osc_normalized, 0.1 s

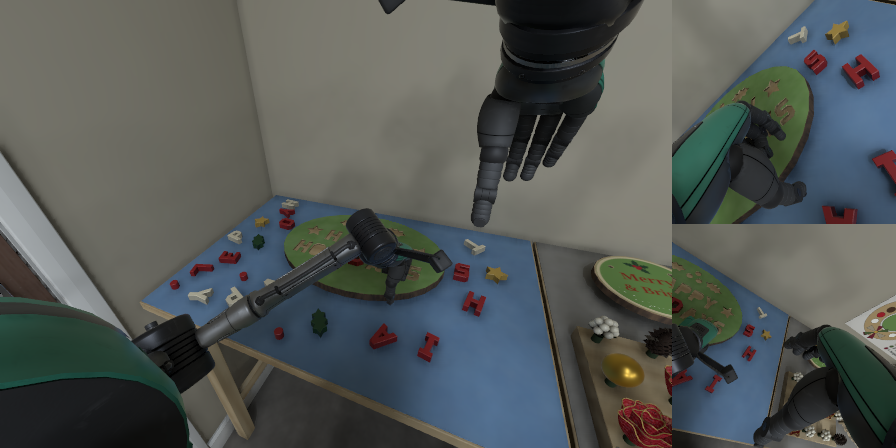R 426 67 381, 0 0 -100, 100 0 0, 96, tips 15 -12 123, 21 106 124, 4 106 125, -13 107 122, -28 104 102. L 532 195 78, 1 0 -100, -100 -4 -1, 37, tips 15 -11 125, 15 -82 125, 6 -44 74, -10 -40 66, -21 -39 59. Base. Head 33 29. Camera 113 50 521, 69 48 -55, 55 -84 -5

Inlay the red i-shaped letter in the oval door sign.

[0.000, 0.000, 0.000, 0.000, 0.000, 0.000, -1.00, 0.000, 0.000, 0.000, 0.000, 0.000, 0.000, 0.000, 0.000, 0.000, 0.000, 0.000, 0.000, 0.000, 0.000, 0.000, -0.075, -0.119, -0.011, 0.001, -0.006, -0.020, 0.23, 0.000, 0.000, 0.000, 0.000, 0.000, 0.000, 0.000, 0.000, 0.000, 0.000, 0.000, 0.000, 0.000, 0.000, 0.000, 0.000, 0.000, 0.000, 0.000, 0.000]
